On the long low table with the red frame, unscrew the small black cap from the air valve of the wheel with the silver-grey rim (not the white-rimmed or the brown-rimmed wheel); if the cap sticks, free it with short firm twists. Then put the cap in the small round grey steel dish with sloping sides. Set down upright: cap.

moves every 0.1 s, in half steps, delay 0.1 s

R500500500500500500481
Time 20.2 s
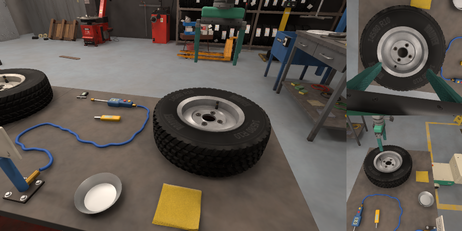C533 R540550415500600500402500519128e613472351

R507508508500512500500
R515524519500532500462
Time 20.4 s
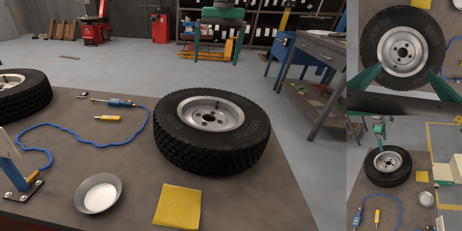C533 R540550416500600500402500520128e613472351

R525544532500554500500
R533560541500574500460e490532503
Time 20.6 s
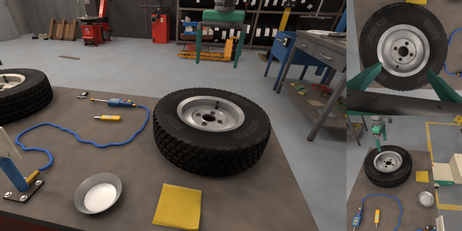C533 R543554418500600500406500535128e613474351

R539570547500584500500e488536502
R539574547502586499460e483542503
